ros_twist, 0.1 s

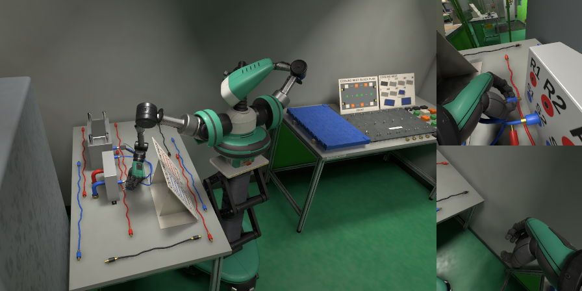R 415 -201 1204, 0 0 -100, 100 0 0, 28, tips 15 25 124, 21 68 125, 4 68 126, -12 69 122, -28 71 109. L 173 578 913, 4 51 -86, 99 -12 -3, 9, tips 17 -36 123, 23 -57 124, 6 -62 125, -10 -43 56, -22 -42 50. Base. Camera -1132 978 2093, 66 -49 -56, -55 -83 8

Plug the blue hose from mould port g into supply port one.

right_twist: {linear: {x: 0.000, y: 0.000, z: 0.000}, angular: {x: 0.00, y: 0.00, z: 0.00}}
right_gripper: {position: 0.028}
right_thumb: {thumb_x: 0.000, thumb_y: 0.000, thumb_z: 0.000}
right_index: {index_x: 0.000, index_y: 0.000, index_z: 0.000}
right_middle: {middle_x: 0.000, middle_y: 0.000, middle_z: 0.000}
right_ring: {ring_x: 0.000, ring_y: 0.000, ring_z: 0.000}
right_little: {little_x: 0.000, little_y: 0.000, little_z: 0.000}
left_twist: {linear: {x: 0.012, y: 0.044, z: -0.001}, angular: {x: 0.07, y: 0.01, z: -0.03}}
left_gripper: {position: 0.000}
left_thumb: {thumb_x: 0.000, thumb_y: 0.000, thumb_z: 0.000}
left_index: {index_x: 0.000, index_y: 0.000, index_z: 0.000}
left_middle: {middle_x: 0.000, middle_y: 0.000, middle_z: 0.000}
left_ring: {ring_x: 0.000, ring_y: 0.000, ring_z: 0.000}
left_little: {little_x: 0.000, little_y: 0.000, little_z: 0.000}
cmd_vel: {linear: {x: 0.000, y: 0.000}, angular: {z: 0.00}}
